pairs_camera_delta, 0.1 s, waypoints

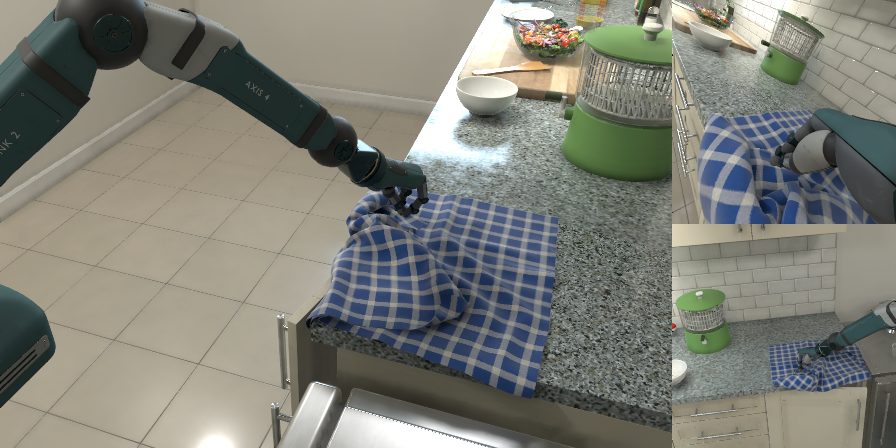R 113 -28 1098, 6 63 78, 97 -21 10, 0, tips 12 50 122, 21 44 124, 5 55 124. Camera 1523, 1 -84 -55

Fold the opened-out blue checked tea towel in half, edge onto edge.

position x=+1 y=-8 z=-6 rotation rx=-2.0 ry=-1.3 rz=-0.8 thumb thumb_x=+7 thumb_y=+24 thumb_z=-14 index index_x=-2 index_y=-14 index_z=-8 middle middle_x=+0 middle_y=-9 middle_z=-4
